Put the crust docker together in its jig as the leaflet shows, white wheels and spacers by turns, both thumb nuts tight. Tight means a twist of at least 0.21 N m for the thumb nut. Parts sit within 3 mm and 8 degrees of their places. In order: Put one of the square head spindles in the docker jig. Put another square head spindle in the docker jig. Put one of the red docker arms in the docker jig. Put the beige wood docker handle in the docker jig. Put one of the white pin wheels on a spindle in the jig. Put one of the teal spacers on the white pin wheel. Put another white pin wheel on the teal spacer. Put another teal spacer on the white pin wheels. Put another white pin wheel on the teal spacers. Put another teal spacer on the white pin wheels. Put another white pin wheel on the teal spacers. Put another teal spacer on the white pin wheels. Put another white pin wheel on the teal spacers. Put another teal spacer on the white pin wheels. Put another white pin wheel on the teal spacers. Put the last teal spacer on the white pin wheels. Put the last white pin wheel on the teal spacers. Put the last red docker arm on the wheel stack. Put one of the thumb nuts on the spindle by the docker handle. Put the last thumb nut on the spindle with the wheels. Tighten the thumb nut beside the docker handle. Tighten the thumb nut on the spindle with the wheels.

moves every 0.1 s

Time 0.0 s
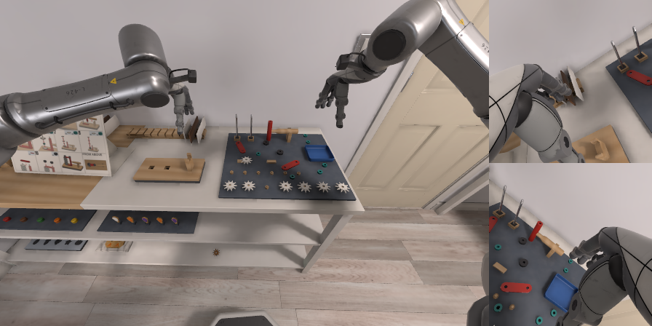C543 R562565376500600500492500600104t509490633i525612635m507613635r489613631e631551309 L452573379500600500508500400104t509510633i525388635m506387635r489387631e379546309 E497543

R499499499 L499499499
E510498
E535492
E569485
E601479
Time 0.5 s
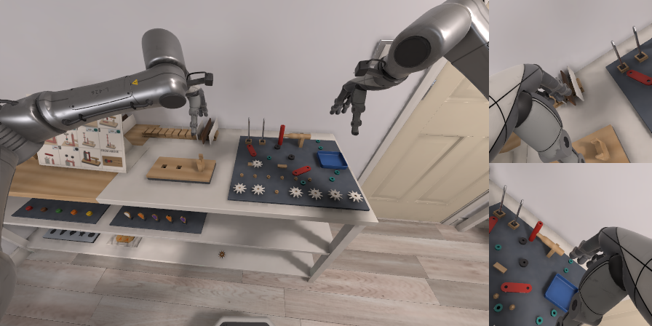C541 R578566368500600500504500600104t509490633i525612635m507613635r489613631e639551294 L468573384500600500497500400104t509510633i525388635m506387635r489387631e388546322 E503541

E617475
E615476
E593480
E558488
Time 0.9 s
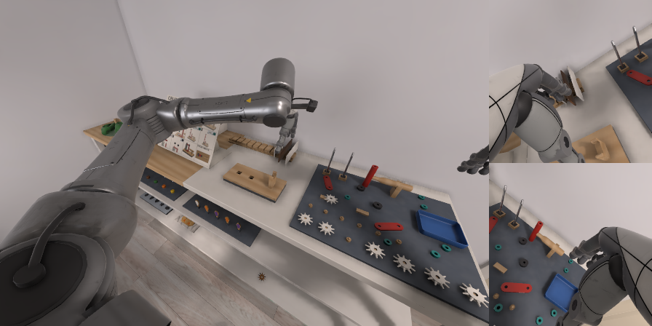C535 R631567318500600500548500588104t509490633i525612635m507613635r489613631e652553224 L540575382500600500452500412104t509510633i525388635m506387635r489387631e441548363 E530536

hold
R499499499
hold
L499499499
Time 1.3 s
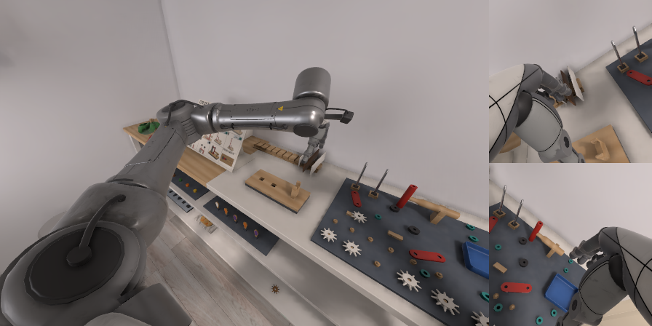C534 R639568305500600500557500582104t509490633i525612635m507613635r489613631e650554209 L555576377500600500443500418104t509510633i525388635m506387635r489387631e454548368 E536534

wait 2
Le500497500
Le497483498
L499499499e493468496
Le493461494
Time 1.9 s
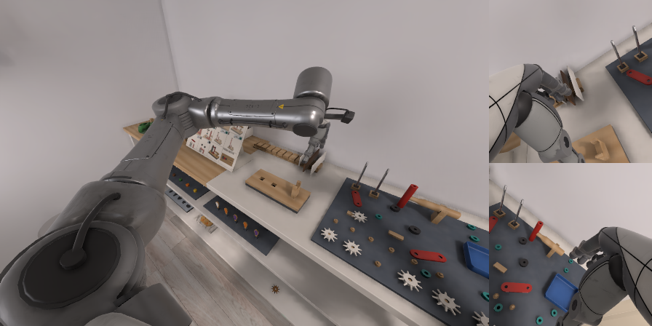C534 R639567305500600500557500582104t509490633i525612635m507613635r489613631e650553209 L555575377500600500443500418104t509510633i525388635m506387635r489387631e452541367 E536534

Le494460493
Le496463491
Le498464490
Le500465489
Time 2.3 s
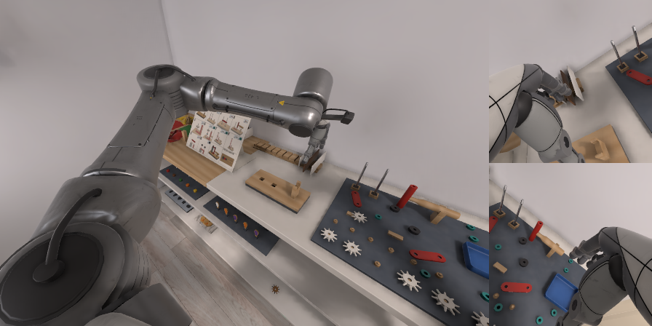C534 R639568305500600500557500582104t509490633i525612635m507613635r489613631e650554209 L555576377500600500443500418104t509510633i525388635m506387635r489387631e450525363 E536534

Le502464487
Le503472489
hold
hold
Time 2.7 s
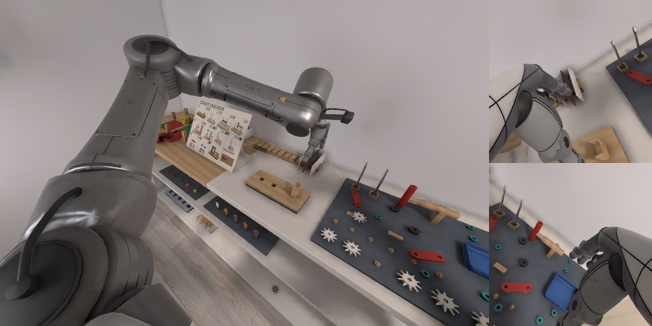C534 R639568305500600500557500582104t509490633i525612635m507613635r489613631e650554210 L555576377500600500443500418104t509510633i525388635m506387635r489387631e450513359 E536534

hold
hold
hold
B504502503
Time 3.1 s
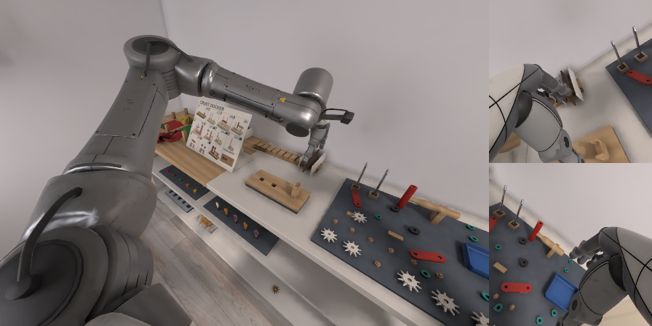C534 R639568305500600500557500582104t509490633i525612635m507613635r489613631e650554209 L555576377500600500443500418104t509510633i525388635m506387635r489387631e451514359 E536534

B514509511
B526517522
B535523529
B538524532
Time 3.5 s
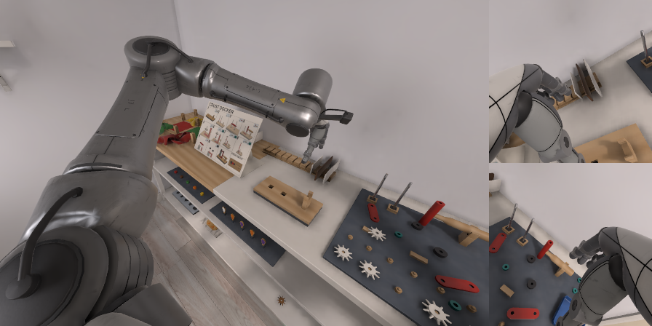C534 R639568306500600500557500582104t509490633i525612635m507613635r489613631e650554206 L555576378500600500443500418104t509510633i525388635m506387635r489387631e452514358 E536534

B535523530
B526517522
B514509511
hold
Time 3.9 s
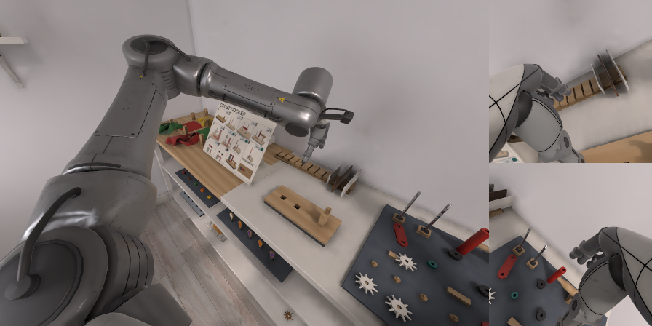C535 R639568304500600500557500582104t509490633i525612635m507613635r489613631e651553207 L555576376500600500443500418104t509510633i525388635m506387635r489387631e450513357 E536534

hold
hold
hold
hold
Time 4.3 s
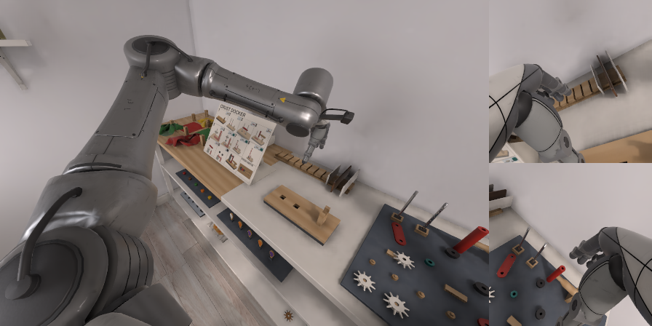C534 R639568305500600500557500582104t509490633i525612635m507613635r489613631e650554209 L555576377500600500443500418104t509510633i525388635m506387635r489387631e450514359 E536534

hold
hold
hold
hold
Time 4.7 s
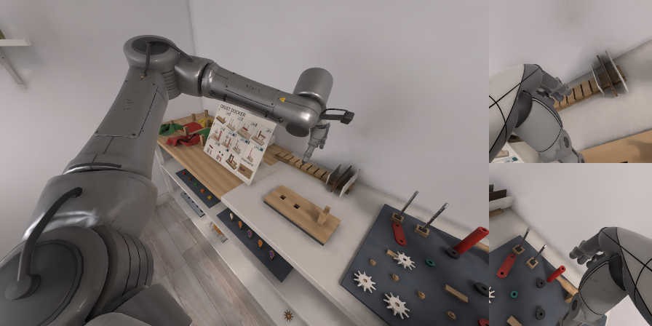C534 R639568305500600500557500582104t509490633i525612635m507613635r489613631e650554210 L555576377500600500443500418104t509510633i525388635m506387635r489387631e450514359 E536534

hold
E494501
E473508
E441519
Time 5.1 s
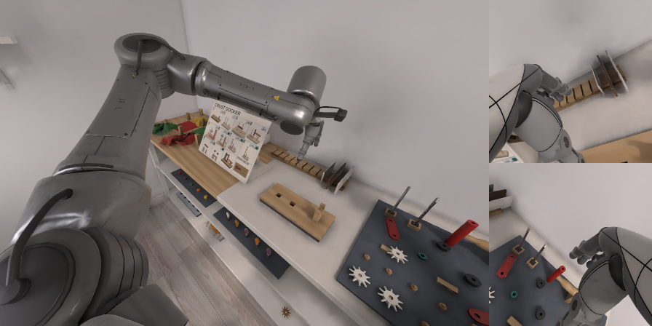C535 R635568312500600500552500585104t509490633i525612635m507613635r489613631e651553217 L547575380500600500448500415104t509510633i525388635m506387635r489387631e444513356 E533535

E409529
E390535
E391535
E412528
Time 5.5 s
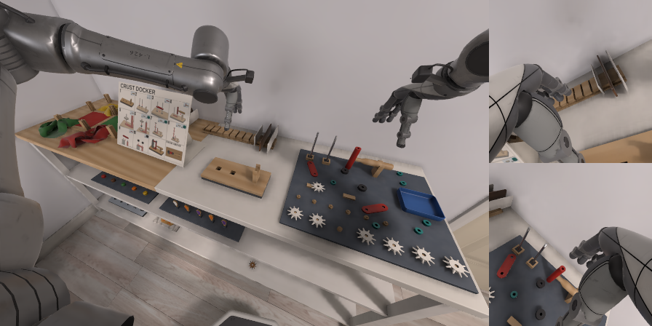C543 R589565361500600500512500599104t509490633i525612635m507613635r489613631e643551282 L481573386500600500488500401104t509510633i525388635m506387635r489387631e397511322 E508543

hold
hold
hold
hold
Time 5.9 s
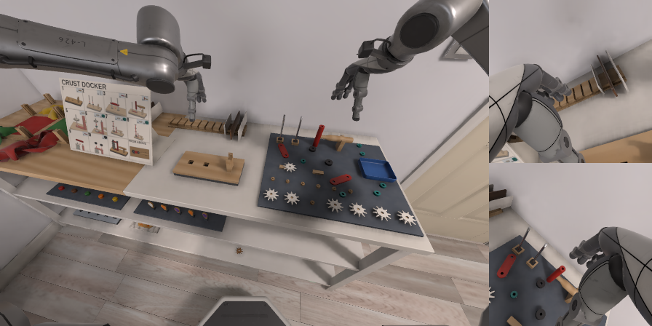C546 R571564372500600500499500600104t509490633i525612635m507613635r489613631e636550301 L461572383500600500501500400104t509510633i525388635m506387635r489387631e386510308 E500546

hold
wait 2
R497500502500501500500t500502501i500498501m500498500r500498500 L496499496500501500500
R493501506500502500500t501505501i500495501m500495500r500495500 L492499493
R488502513500505500500t501505500i500496500 L486499489500503500500
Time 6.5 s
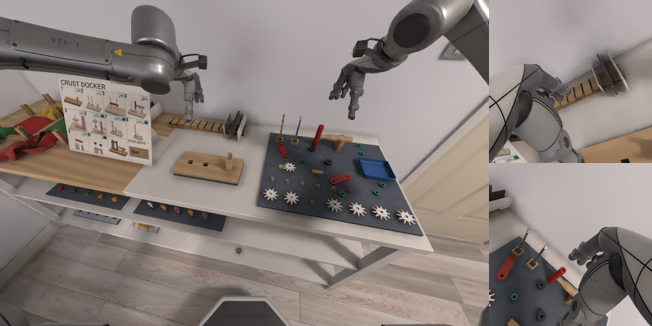C546 R569565374500600500501500600098t509494634i525607637m506609635r489610631e634550303 L459572381500600500500500400104t509510633i525388635m506387635r489387631e384510307 E500546

R484504519500507500500t501506500i500497499m500494500r500494500 L481499485500504500500
R478506526500509499500i500498498m500495500r500495500 L473500479500506500500
R474508532501511499500t501505500i500496498m500494500r500494500 L467500475500507499500
R470509537501513500500t501505500i500493499m500493500r500493500 L462500471500508499500
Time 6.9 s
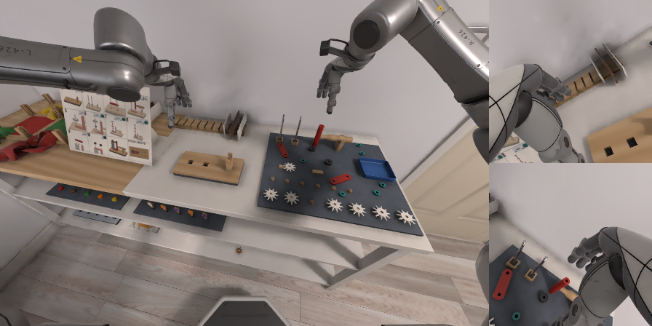C546 R561568386500600499515501599086t510500634i525602635m506603635r489603631e624550313 L448572372500600501491501400104t509510633i525388635m506387635r489387631e374512296 E500546

R468510540501513500500t501506500m500491500r500494500 L460499469500509500500
R468511541501514499500t501508500i500494500m500489500r500493500e453503534 L459499469499509500500e470504453
R469511540502514499500t502509500i500493500m500489500r500492500 L458501470499509500500
R472512536502514500500t502511500i500491500m500490500r500490500 L457503473499509500500
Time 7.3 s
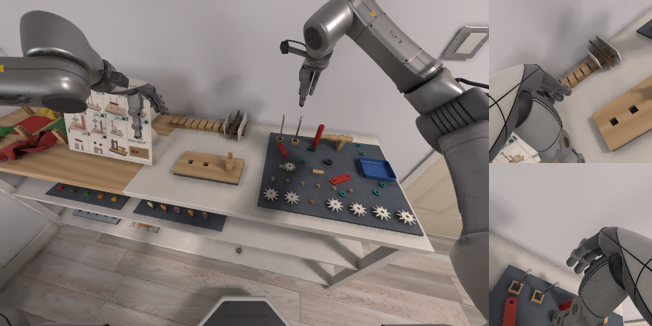C546 R547573404500600499534501594066t512509634i524593635m506590635r489594631e606550327 L431573360500600501478501402104t509510633i525388635m506387635r489387631e361514276 E500546

R476514532502513500500t502510500m500495500r500489500 L456505476500509500500
R482521525501509500500t501504500i500494500m500495500r500495500 L455508480500509500500
R488527518t500503500i500495500r500496500 L454510484499508500500
R494526512t500503500i500498500m500498500 L455512488499506500500
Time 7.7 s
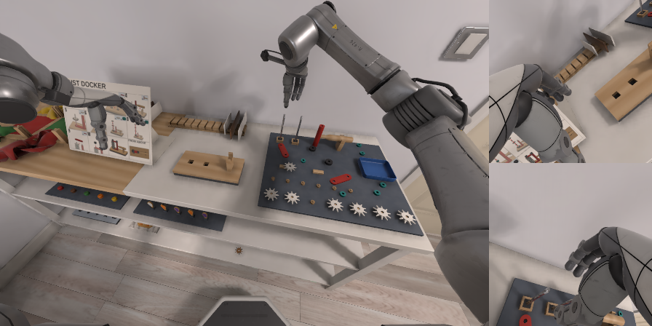C545 R540582413500600499544501590052t513516634i524585635m506584635r489585631e593551333 L412577352501600500466501406104t509510633i525388635m506387635r489387631e354519256 E500546

R499523507502500500500t501515498i500492499m500495499 L458513492500506500500
R500516502t500501500i500499500m501500500 L463513494500506501500
R500510500m500501500 L468511495500505501500
R501504500 L474509496500504501500
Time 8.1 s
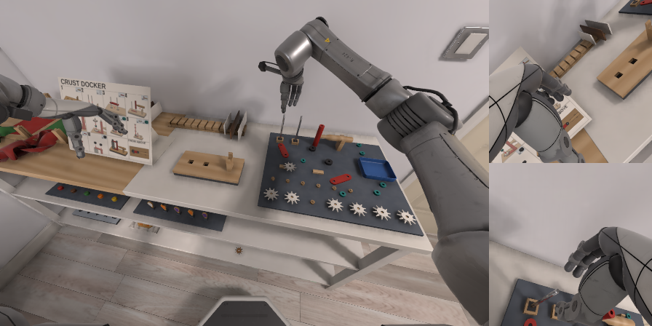C545 R539588415500600500544500590048t514519634i524583635m507583635r489585631e592555333 L397582350501600501458501409104t509510633i525388635m506387635r489387631e352521246 E500546

R501501499 L480507497500503500500
L487504498
L492502498
L497500498499501501500
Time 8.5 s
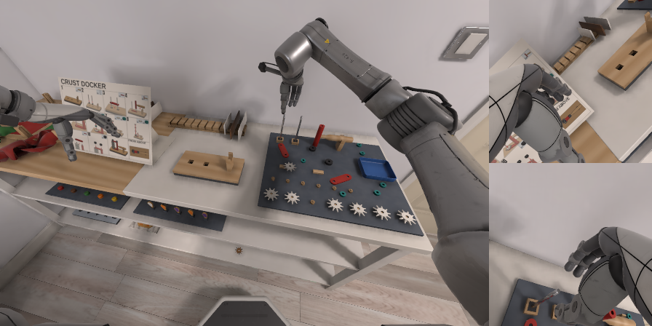C545 R540588415500600500544500590050t513518634i524584635m506584635r489585631e592555333 L391584349501600501456501410104t509510633i525388635m506387635r489387631e352522243 E500546

L500499499
hold
hold
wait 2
R502499498 L502498498
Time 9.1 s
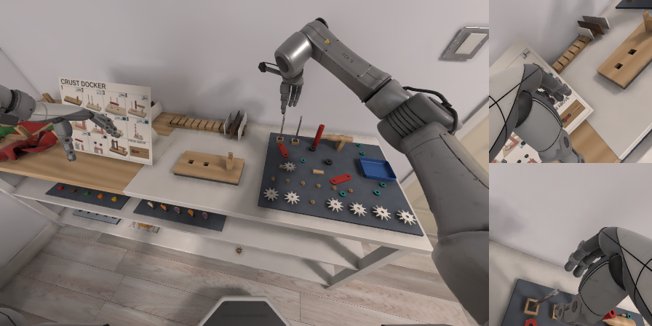C545 R540588415500600500544500590050t513518634i524584635m506584635r489585631e592555333 L391584349500600500456500410104t509510633i525388635m506387635r489387631e352522244 E500546

R502498498
hold
L501498499
hold
hold
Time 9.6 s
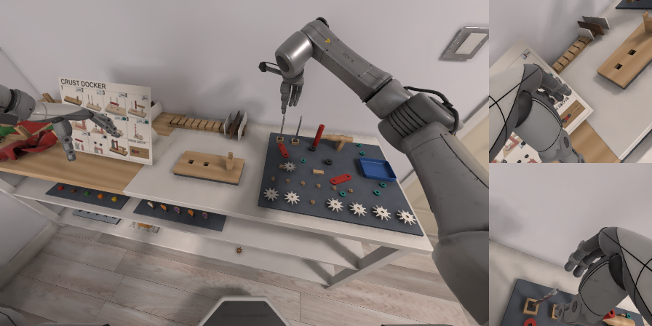C545 R540588415500600500544500590050t513518634i524584635m506584635r489585631e592555333 L391584349500600500456500410104t509510633i525388635m506387635r489387631e352522244 E500546

R501503499t500502500i500497500m500497500r500497500
R502508500t500508500i500496500m500498500r500495500
R502516501t500501500i500499500m500499500r500499500
R502522501t500502500i500498500m500497500r500497500
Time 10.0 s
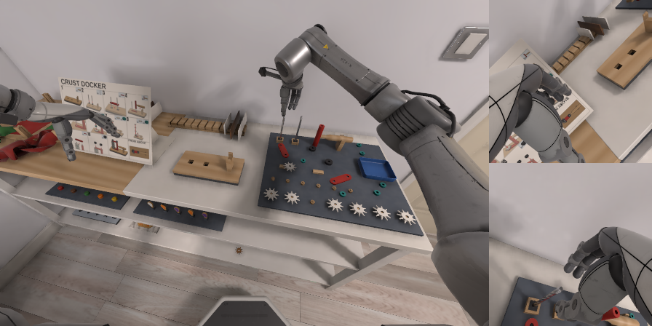C545 R540593416500600500544500590044t514522634i524581635m506582635r489581631e592557333 L391584349500600500456500410104t509510633i525388635m506387635r489387631e352522244 E500546

R502527501t500503500i500496500m500495500r500496500
R502529500t501503500r500495500
R501528499t501504500i500496500m500495500r500495500
R500522498t501503500i500496500m500495500r500495500
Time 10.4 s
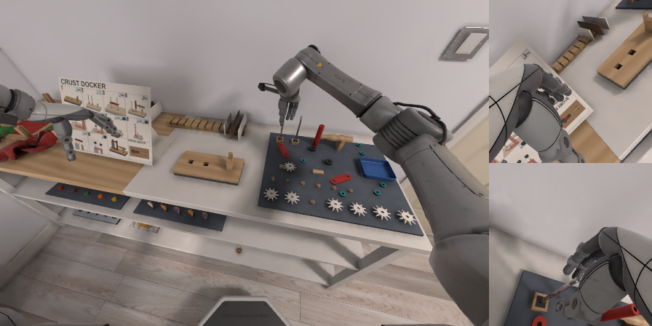C546 R540605416500600500544500590035t514525634i524576635m506576635r489576631e593563332 L391584349500600500456500410104t509510633i525388635m506387635r489387631e352522244 E500546

R500515499i500496500m500495500r500495500
R501509499t500503500i500496500m500496500
R501504499t500503500i500496500
Rt501503500
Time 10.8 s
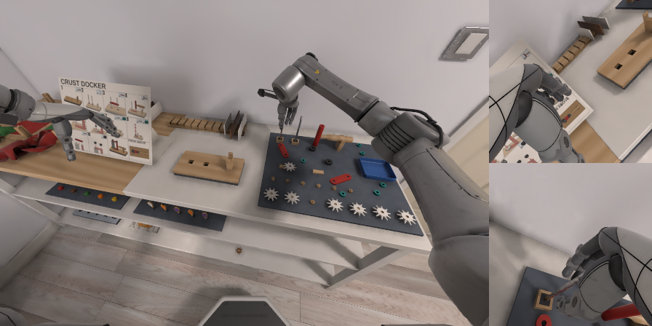C545 R540609416500600500544500590027t515528634i524571635m506571635r489572631e593565332 L391584349500600500456500410104t509510633i525388635m506387635r489387631e352522244 E500546

Rt500507498i500496499m500498499
Rt501517495i499491497m500494498
Rt500500501i500499500m500498500r500498500
Rt499498502i501499501m500497501r500495500
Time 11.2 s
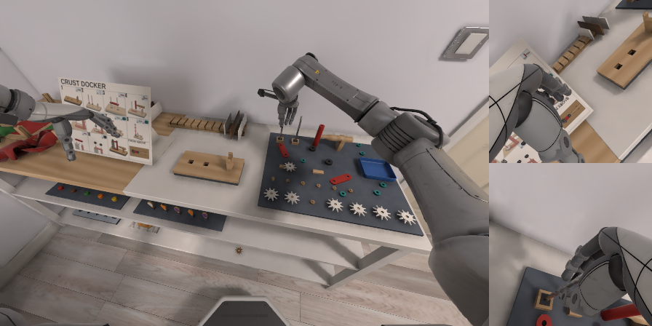C545 R540609416500600500544500590014t516537633i524566634m506567634r489571631e593565332 L391584349500600500456500410104t509510633i525388635m506387635r489387631e352522244 E500546

Rt499495503m500498501r500495500
Rt500502501i500498501m500496501r500495500
Rt501504500i500496500m500495500r500495500
Rt501505500i500496500m500495500r500495500
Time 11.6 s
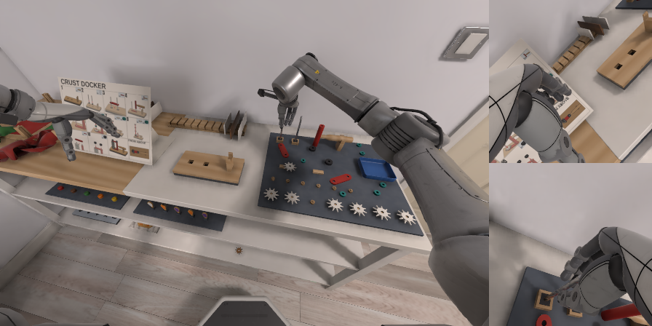C545 R540609416500600500544500590012t516536634i525564635m506563635r489564631e593565332 L391584349500600500456500410104t509510633i525388635m506387635r489387631e352522244 E500546

Rt501505500i500495500m500495500r500495500
Rt501504500i500496500m500495500r500495500
Rt501504500i500495500m500495500r500495500
Rt501504500i500495500m500495500r500495500
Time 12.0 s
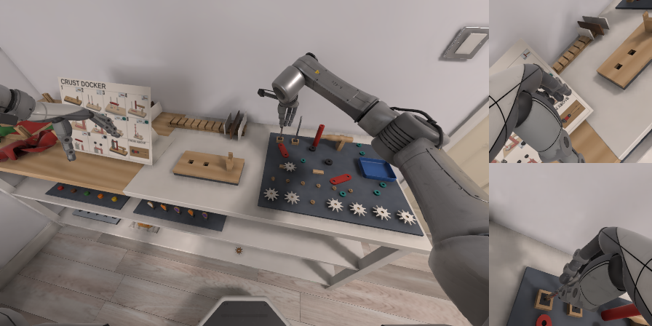C545 R540609416500600500544500590001t517541634i525559636m506557636r489558632e593565332 L391584349500600500456500410104t509510633i525388635m506387635r489387631e352522244 E500546

Rt501505500i500495500m500497500
Rt501513495i498494497m500497498r500496500
Rt503526488i497487493m500494495
Rt504535481i496481490m499490494
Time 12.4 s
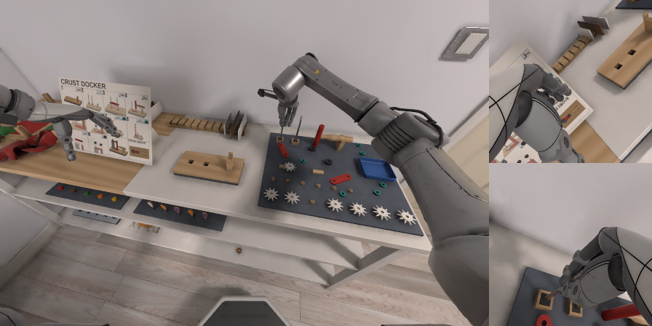C546 R540609416500600500544500590000t519550632i524555634m506554634r489553632e593565332 L391584349500600500456500410104t509510633i525388635m506387635r489387631e352522244 E500546

Rt502523488i497487494m500493496
Rt501517492i498489495m500495498r500499500
R500499497t501517492i499487494
R500499496t501517492m500495498
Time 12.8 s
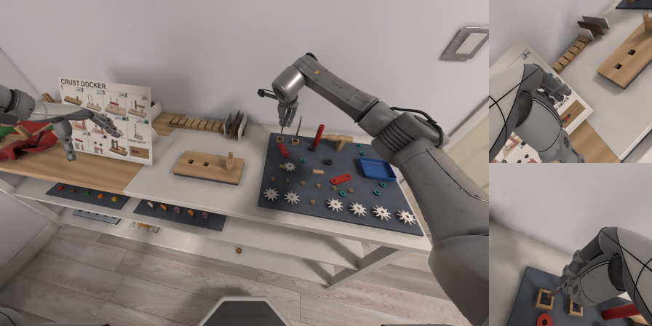C545 R540609415500600500544500590000t519552631i525556634m506553634r489552632e593565332 L391584349500600500456500410104t509510633i525388635m506387635r489387631e352522244 E500546

R499499495t500511495i498491496m500498499r500502500
R499500495t499499500i499498499m500503500r500505500
R499500496t498488503i500506501m500509501r500508500
R500500497t498490504i500503501m500506502
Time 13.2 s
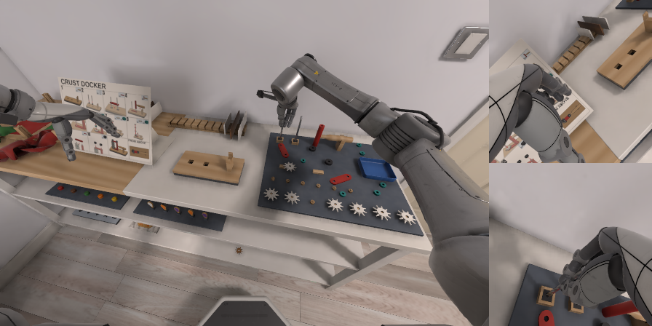C545 R539609414500600500544499590000t518547632i525559635m506558634r489558631e593566332 L391584349500600500456500410104t509510633i525388635m506387635r489387631e352522244 E500546

R500500497t498488503i500507501m500509502r500507500
R500500496t499492501i499506500m500509501r500506500
Ri499506500m501509501
Ri499504500m501507501
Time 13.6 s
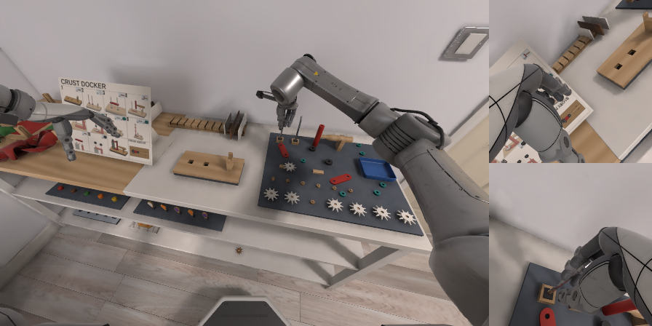C545 R539609413500600501544499590014t516537634i525567636m506567635r489565631e594566331 L391584349500600500456500410104t509510633i525388635m506387635r489387631e352522244 E500546

hold
Rm501502501
Ri500499500
Ri500498499m501500500
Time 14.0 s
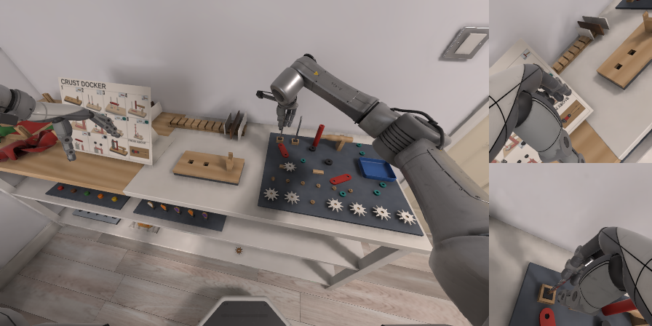C545 R539609413500600500544499590016t516536634i525568636m507568636r489565631e593566332 L391584349500600500456500410104t509510633i525388635m506387635r489387631e352522244 E500546

R501502500i500497499m500499500
R502503500i499497499
R502504500i499497500m500499501
R502504500
